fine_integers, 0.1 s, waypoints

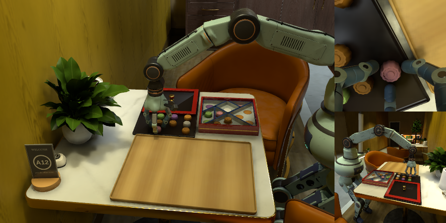R 620 113 777, 0 0 -100, 76 64 0, 38, tips 0 -27 147, 23 13 147, -23 13 147. Base. Camera 216 1231 1538, 26 -82 -50, -96 -29 -2
62008,11282,77680,-13236,-28460,-57,3761,0,-2693,14676,2320,1345,14675,-2314,1327,14652,0,0,0

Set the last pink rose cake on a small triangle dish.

61944,11302,77415,-13238,-28462,-58,3734,0,-2699,14672,2313,1329,14614,-2302,1308,14648,66,3,-1
